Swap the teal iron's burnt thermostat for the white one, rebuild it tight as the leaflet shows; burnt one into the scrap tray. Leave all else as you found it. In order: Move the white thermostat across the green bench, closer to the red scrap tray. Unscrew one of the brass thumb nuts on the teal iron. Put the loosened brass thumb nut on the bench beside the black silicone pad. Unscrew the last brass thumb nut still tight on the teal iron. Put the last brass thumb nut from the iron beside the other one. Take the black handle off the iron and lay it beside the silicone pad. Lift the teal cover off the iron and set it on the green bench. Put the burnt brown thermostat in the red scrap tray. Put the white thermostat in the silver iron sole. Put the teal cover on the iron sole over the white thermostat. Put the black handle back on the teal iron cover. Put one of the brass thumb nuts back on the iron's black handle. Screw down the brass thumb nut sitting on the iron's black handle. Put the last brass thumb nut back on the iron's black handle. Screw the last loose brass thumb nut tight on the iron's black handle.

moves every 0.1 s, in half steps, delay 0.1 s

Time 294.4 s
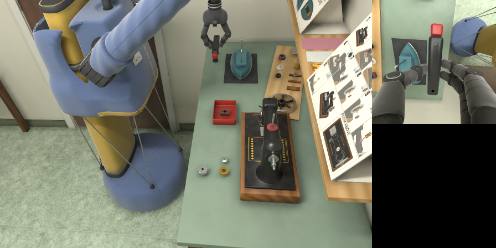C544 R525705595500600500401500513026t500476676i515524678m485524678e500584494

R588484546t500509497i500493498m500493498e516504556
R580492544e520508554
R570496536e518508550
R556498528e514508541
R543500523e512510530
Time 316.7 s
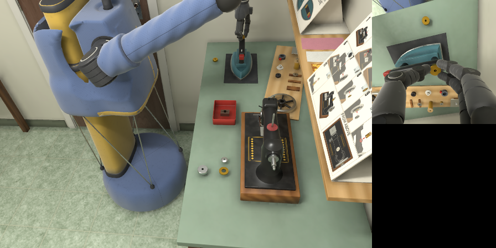C544 R555717623500600501554500584014t500481674i515515676m485519676e526617518

R498500501500588500500e497492507
R500500500500584500500
R500500500500558500500
hold
R499500498498506501500
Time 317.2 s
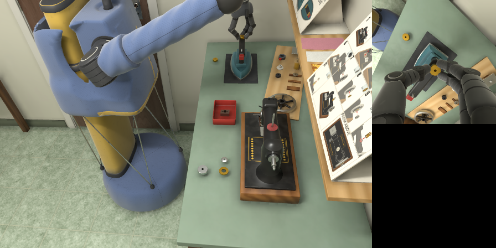C544 R555717623500600501591500541014t500481675i515515676m485519676e526618519

hold
Rt500521491i500489496m500480492
R500498496t500509496i500495498m500492497e494490499
R501496497t500499500i500501500m500501500e489478502
R501496497500490500500t500498500i500502500m500502500e483468504
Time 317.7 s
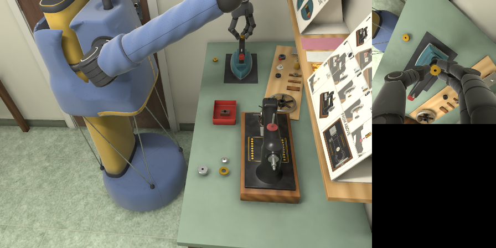C544 R555717623500600500592500540016t500480675i515516676m485520677e525615520

R500494496500476500500t500497500i500503500m500502500e491482501
R498494497500470500500t500497500i500503500m500503500
R499494498500466500500t500493501i500509501m500507501
R499494498500444500500i500510501m500508501
R497494499500418500500t500495501i500510501m500505501
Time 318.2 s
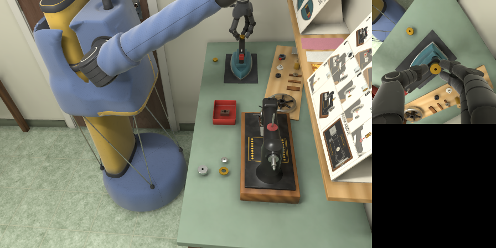C544 R555717622499600500574500568031t500473676i515526677m485527677e523611520

R498494501502404499500t500497501i500504501
R501496502502400499500e479468508
R503498501500400500500i500499500
R499498503500400500500t500499500
R499496503500400500500e480468513
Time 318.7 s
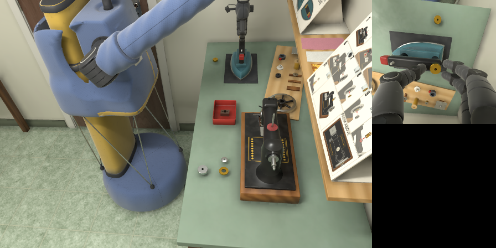C544 R555716622499600500491500600037t500470676i515530678m485529678e518603522

R501498502500400500500
R501498502502400499500e476466515
R501498502502400499500
R499496503500398500500
R499498503500398500500e473466524
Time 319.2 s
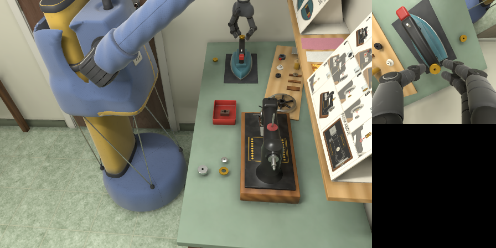C544 R556716622499600500414499551038t500469676i515530678m485529678e511593527

R500498504502396499500
R499496503502396499500
R498496501500394500500e466466529
R497498502500394500500
R496496505502392499500
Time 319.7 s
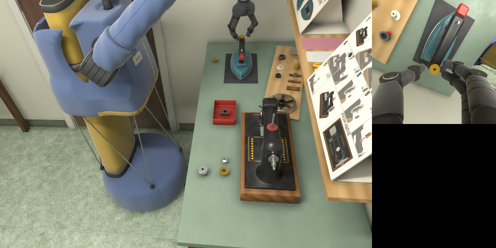C544 R556716623499600499410499457038t500469676i515530678m485529678e501583535

R497498502502390499500e464470530
R498498501502396499500
R497496502500408500500
R497496502500416500500
R497498502502418499500e483488518
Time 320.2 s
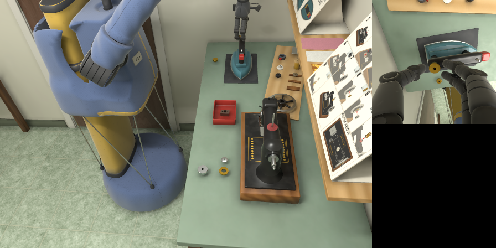C544 R556716624500600499481499402038t500469676i515530678m485529678e492576543

R497500499502418499500e500500500
R496498498500418500500e507504496
R496500498500418500500e510506494
R496500500500418500500e501500502
R496500500500418500500e503504501
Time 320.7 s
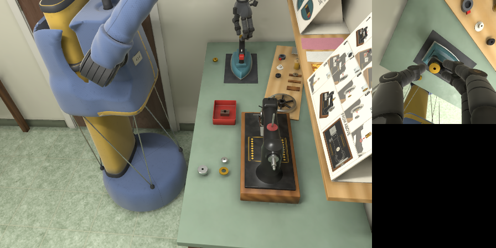C544 R556716623500600500555500416038t500469676i515530678m485529678e491575543

R496498500500418500500e498500504
R497500499500418500500e504504500
R497500499500420500500e506504498
R499502498500446500500e512510492
R500500500500478500500e517512489
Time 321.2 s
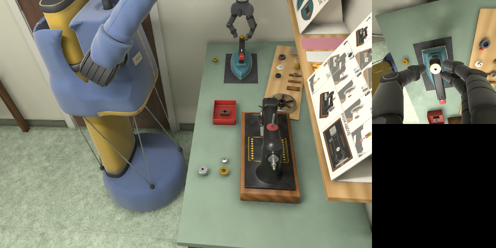C544 R555717623500600500595500470038t500469676i515530678m485529678e491575543

R498500501
hold
hold
hold
Rt500502500i500498500m500498500
Rt500511500i500489500m500490500
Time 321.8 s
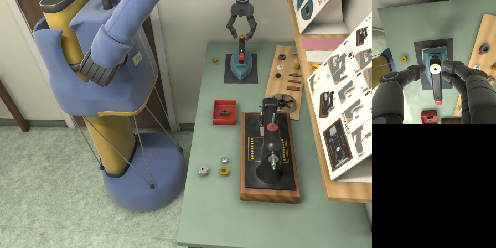C544 R555717623500600500596500472038t500469676i515530678m485529678e493576542

Rt500507498i500495499m500495499
Rt500501500i500499500m500499500
Rt500503500i500496500m500496500
Rt500502501i500496501m500497501
Rt500504500m500496500
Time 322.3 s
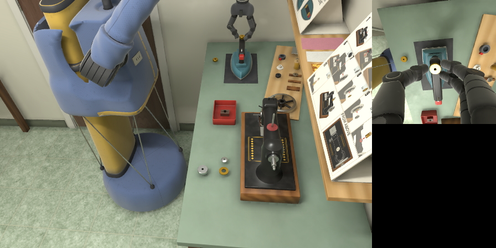C544 R555717623500600500596500472023t500477676i515522678m485522678e493576542

Rt500505498i500495498m500496498
Rt500513495i500490496m500490497
Rt500514494i500488495m500490496
R498498501500502500500t500515493i500487495m500489496
R498498501500536500500t500514494i500488495m500491496
R499496503500578500500t500515495i500487496m500490497
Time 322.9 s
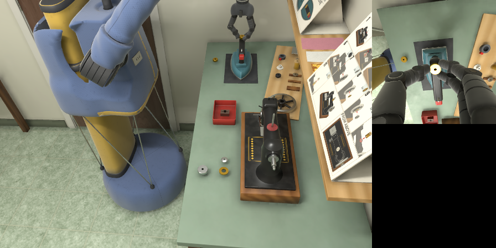C544 R555717623500600500592500462016t500481675i515520677m485518677e494577541

R500496504500600500500t500517493i500485495m500488496
R502498503500606500500t500521491i500483493m500486495
R501498502500608500500t500521490i500482493m500485494
R501496502499608498500t500520491i500483493m500487495
R501498502499606498500t500519492i500484494m500488496
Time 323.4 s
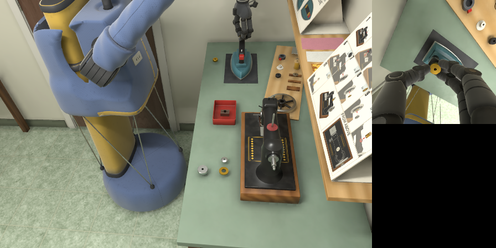C544 R556717624500600500521500402015t500481675i515519677m485517677e504586532

R501498502500608500500e535538480
R502498499500606500500t500517493i500485495m500489497
R500498500498602501500i500486495m500490496
R499498498498600501500t500516493i500487495
R499498498500602500500t500515494i500488496m500492497
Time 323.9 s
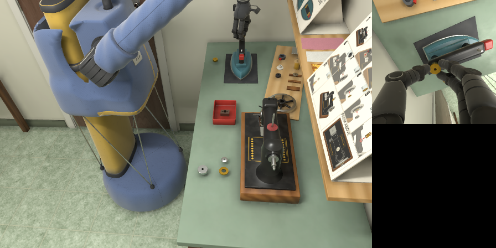C544 R556717624500600500431500428015t500480676i515519677m485517677e513596526

R499498498500602500500e525538484
R498498497500602500500
R496498498498602501500
R496498498498600501500t500514494i500489496m500492497
R496498498498600501500e521532492
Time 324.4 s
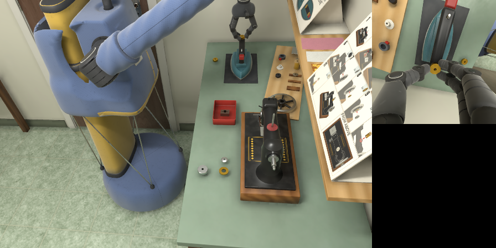C544 R557717623500600500401500514015t500480676i515519678m485517677e520606522

R495498496500602500500
R495498496500600500500
R493498497498598501500
R493498500498596501500e515528498
R493498500498592501500
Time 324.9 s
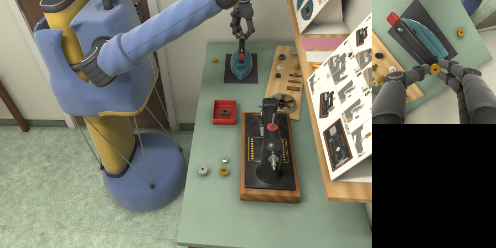C544 R556717622500600500453499588015t500480675i515519678m485518677e525615519

R491498501500588500500t500515494i500488496m500491497e511520498
R491498501500584500500e497494502
R491498501500584500500e497494502
R492496503500586500500e506512501
R493498504500586500500e506510501
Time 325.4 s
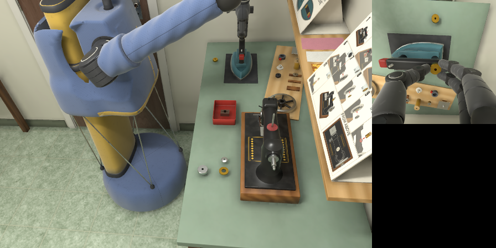C544 R556717622500600500531499595015t500481675i515519678m485518677e525617518

R495498503500584500500e497492507
R495496503500586500500t500513495m500492497
R496498505500592500500i500488496e510520501
R496498505501578502500
R498498504500540500500i500489496
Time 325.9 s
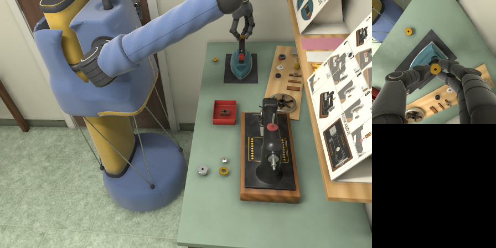C544 R555717623500600500590500544015t500481676i515520678m485518677e527619518

R498498504500510500500t500512495
Rt500511496i500490496m500494498
hold
Rt500506498i500494498m500496499
R498494504t500501500i500499500m500499500e493484507
R498494504500494500500t500499500i500501500m500501500e484468508
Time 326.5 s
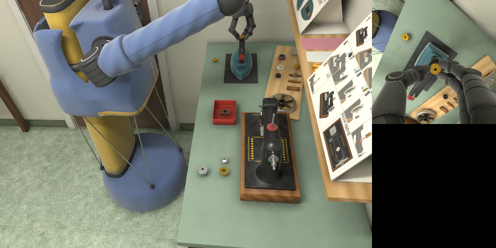C544 R555717623500600500592500540016t500480676i515520678m485518677e526618519

R497494502500480500500t500498500i500503500m500503500e478456509
R497492502500470500500t500497500i500504500m500504500e478458509
R498492501500468500500t500493500i500507500m500507500e486474504
R500496500500456500500t500492500i500507500m500509500e489484502
R502496499500428500500
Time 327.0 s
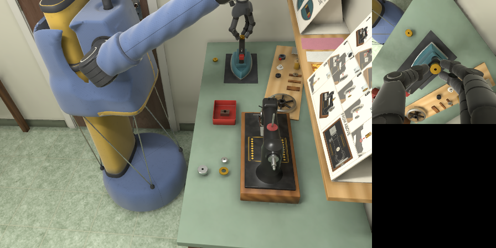C544 R555716623500600500581500559029t500474676i515526678m485525678e521608521

R500496500500408500500m500503500
R497496499500402500500e481468507
R500498500500400500500t500499500
R498496501500400500500e477466512
R501498502500400500500
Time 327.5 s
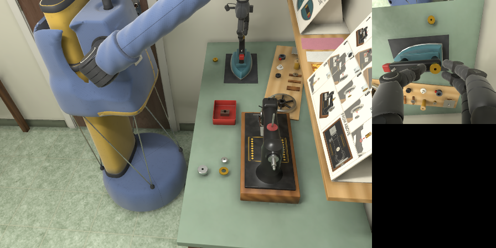C544 R555716622500600500507500600038t500469676i515530678m485530678e515599524

R501496502500400500500e476466515
R501496502502398499500
R499498503500396500500e472466520
R499500503500396500500
R500498504500396500500e468466525
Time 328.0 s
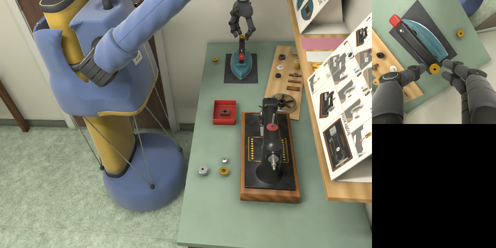C544 R556716622500600500423500563038t500469676i515530678m485530678e508590529

R499498503500396500500
R499496503500396500500e468468528
R498496504502396499500
R498498504502394499500e466468529
R497500502500392500500
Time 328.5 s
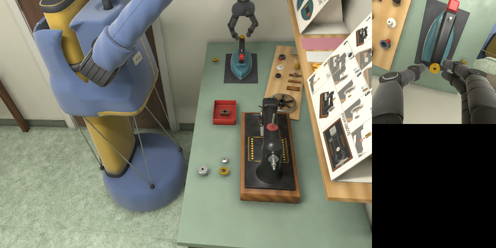C544 R556716623500600500404500471038t500469676i515530678m485530678e498580537

R497496502500392500500
R497496502500394500500e465476531
R497498502500402500500e482488516
R498498501500414500500e497498502
R499498498503418501500e498498501
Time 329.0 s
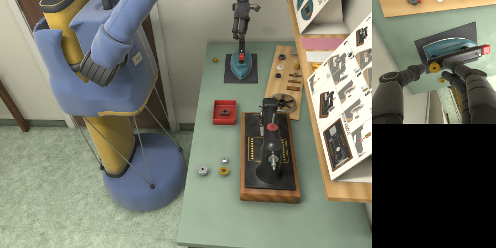C544 R556716624500600499469499405038t500469676i515530678m485530678e491575544

R497498499501418502500e504502495
R494498502500418500500e507506496
R496500500500418500500e507506496
R496500500500418500500e501500502
R497498499500418500500e502502499
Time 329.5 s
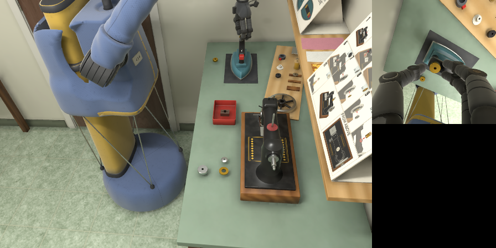C544 R555716624500600500544500410038t500469676i515530678m485530678e491575544

R497498499500418500500e507506496
R497500499500418500500e505504497
R497500499500418500500e500500504
R497502499500436500500e500500504
R497502502500468500500e508506495
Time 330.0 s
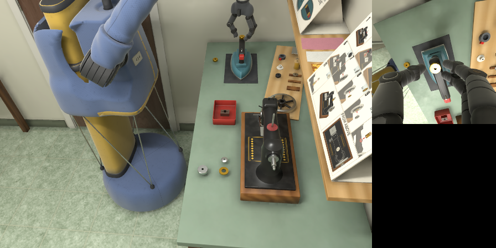C544 R555717623500600500594500465038t500469676i515530678m485530678e491575544

R498502501
hold
hold
hold
hold
Rt500504500i500495500m500496500
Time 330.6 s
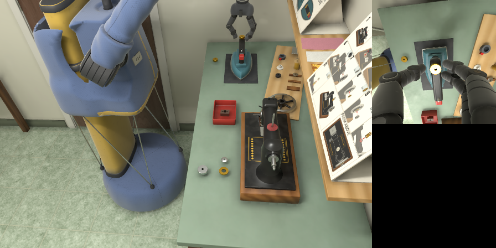C544 R555717623500600500596500472038t500469676i515530678m485530678e492575543

Rt500511500i500489500m500489500
Rt500509498i500492498m500493499
Rt500501500i500497500m500498500
Rt500502500i500498500m500499500
Rt500514496i500488497m500489497
Rt500526489i500479492m500480493
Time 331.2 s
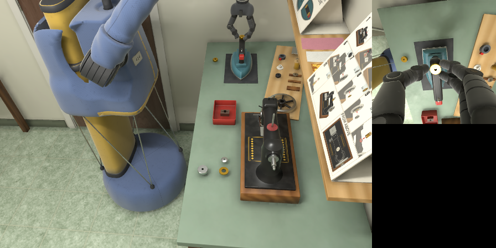C544 R555717623500600500596500472021t500478676i515522678m485522678e492575543

Rt500527486i500477490m500478491
R497498499500506500500t500521490i500482493m500484494
R498498501500544500500t500517492i500485494m500487495
R499498503500584500500t500515494i500487495m500488496
R499498503500604500500t500516493i500486495m500487495
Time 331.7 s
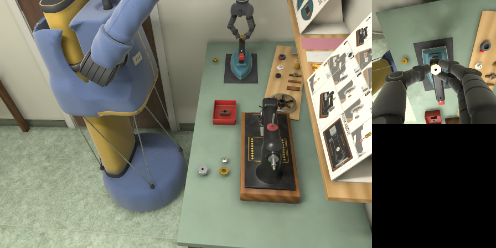C544 R555717624500600500588500452015t500481675i515519677m485519677e495578540

R499498503500608500500t500518492i500484494m500486495
R498496501500606500500t500520491i500483494m500484494
R498496501500606500500m500485494
R500496500500608500500t500519491i500484493
R499496498500606500500t500518492i500485494m500486495
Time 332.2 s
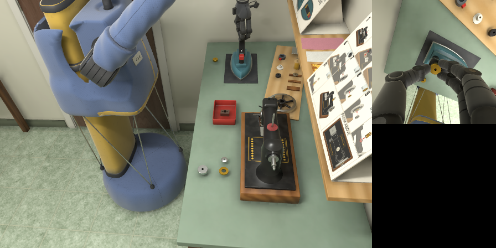C544 R556717624500600500507500400015t500481675i515519677m485518677e506588531

R499496498498606501500e531536482
R497496499498606501500
R497496499497604499500
R497496499500602500500i500487495m500488495
R496496498500602500500e527538483
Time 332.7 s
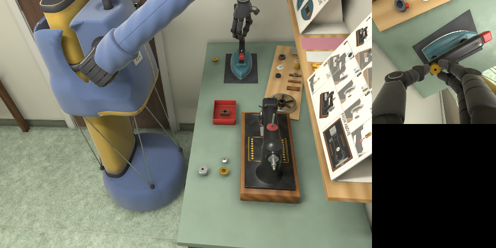C544 R557717623500600500421500439015t500480675i515518677m485518677e515598525

R496498498500602500500
R496498498498602501500
R494496499498602501500e522534491
R494498499498600501500t500518492
R494496499500602500500
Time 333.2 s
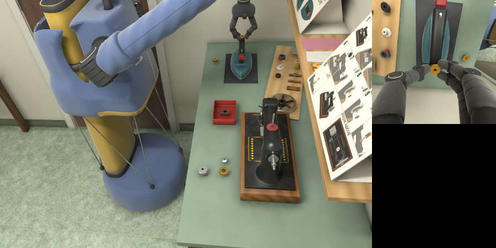C544 R556717623500600500404500529015t500480675i515518677m485518677e521607521

R494496499500600500500
R496498500500598500500e517530496
R494496502498598501500
R494496502498598501500
R494498502500594500500t500519492m500486495e510518496
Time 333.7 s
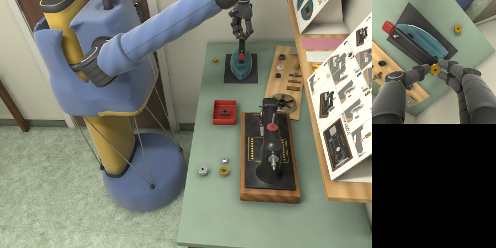C544 R556717622500600500467500594015t500481675i515518677m485519677e525616519

R494496502500590500500e496492500
R494496502500588500500
R497496502500586500500e509516499
R497498502500584500500t500517492e501500502
R497498502500586500500e494490506
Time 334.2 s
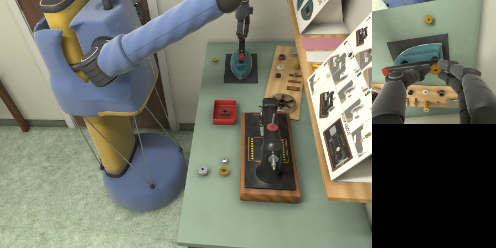C544 R555717622500600500547500588015t500481675i515518677m485519677e526616519

R497496502500592500500
R498496501500588500500t500516493i500488496e511522498
R498498501500556500500
R498498501500520500500
hold
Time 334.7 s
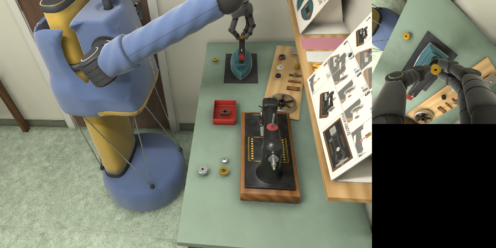C544 R555718623500600500591500540015t500481675i515518677m485520677e526618519

hold
R500496500t500508497i500494498m500493498e497490502
R497494499500498500500t500501500i500499500m500499500e489478505
R499494498500488500500t500499500i500502500m500502500e481464507
R499494498500474500500t500498500i500503500m500503500e475454509
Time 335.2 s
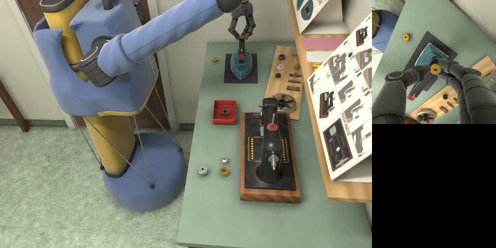C544 R555717623500600500591500542017t500480676i515519678m485521678e524614519

R500492500500468500500t500497500i500503500m500504500e473450513
R500494500500462500500t500492500i500507500m500507500e479464508
R500494500500440500500t500492500i500508500
R500496500500416500500t500494501i500506500e483472506
R500496500500408500500t500497501m500502500
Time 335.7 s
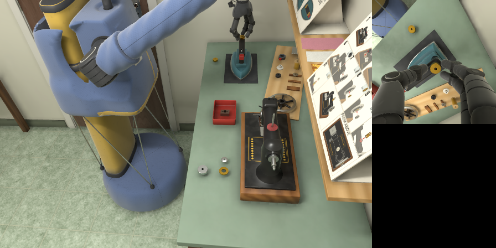C544 R555716622500600500566500575034t500471676i515528678m485528678e518603522

R498496501500412500500e480470510
R498498501500416500500e487482506
R501498502500410500500
R501498502500404500500
R499496503500400500500
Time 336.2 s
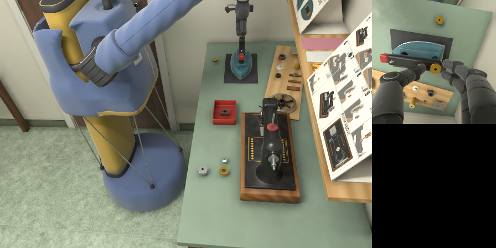C544 R556716622500600500487500599037t500470677i515530678m485529678e513596525

R499498503500398500500e476470518
R502498503502396499500
R502496503502396499500e469466522
R499496503500396500500
R498496504500396500500e469466529
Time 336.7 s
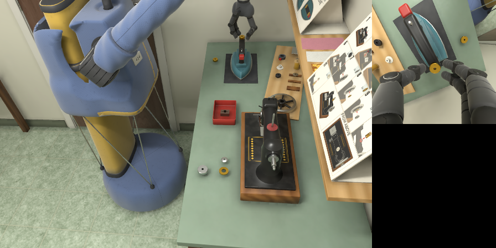C544 R556716623500600500411500546037t500470677i515530678m485529678e505587531

R498498504500396500500
R498498501500396500500e466470529
R497498502500394500500
R497496502502396499500
R497496502502408499500e471476528
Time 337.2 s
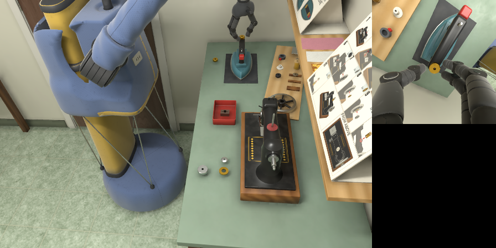C544 R556716623500600499413500451037t500470677i515530678m485529678e495578540

R498498501500414500500
R497498502500418500500e492494510
R497498502501418502500
R498498501501418502500e500500500
R497496502502418499500e507506493
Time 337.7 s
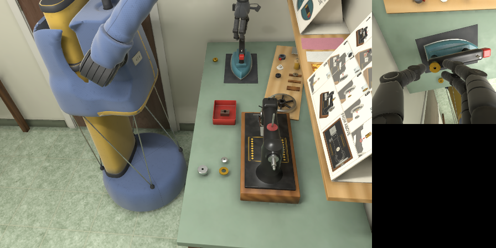C544 R556716624500600499474499403037t500470677i515530678m485529678e491575544

R496500500502418499500e504502495
R496500498500416500500e503502498
R497500499500418500500e506504498
R497500499500418500500e505506497
R497500499500418500500e501502502
